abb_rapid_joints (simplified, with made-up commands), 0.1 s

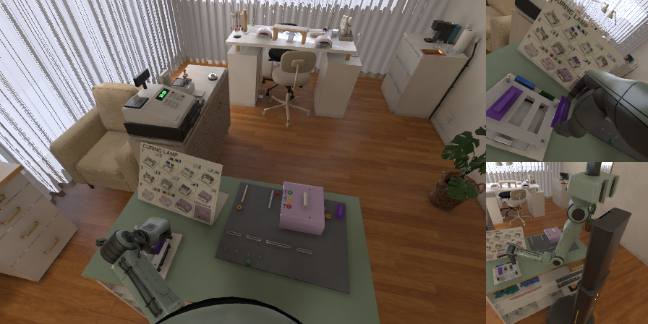R joints -37 10 94 -33 -85 61, 560 235 147, 1 0 -100, 90 -44 1, 37, tips 20 17 149, 19 93 150, 8 54 75, -13 52 67. Torso joints 838. Base. Camera 110 -13 990, 69 -11 -72, -16 -99 0
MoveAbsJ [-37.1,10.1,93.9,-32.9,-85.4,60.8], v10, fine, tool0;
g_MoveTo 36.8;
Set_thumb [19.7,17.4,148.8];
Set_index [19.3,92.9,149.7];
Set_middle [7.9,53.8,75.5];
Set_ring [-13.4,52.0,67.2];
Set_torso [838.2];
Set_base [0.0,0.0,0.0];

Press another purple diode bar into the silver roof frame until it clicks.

MoveAbsJ [-40.0,12.8,88.0,-33.3,-83.8,64.7], v300, fine, tool0;
g_MoveTo 21.5;
Set_thumb [22.6,43.5,143.8];
Set_index [22.0,69.9,145.8];
Set_middle [7.9,53.8,75.4];
Set_ring [-13.4,52.1,67.2];
Set_base [0.1,0.0,0.0];
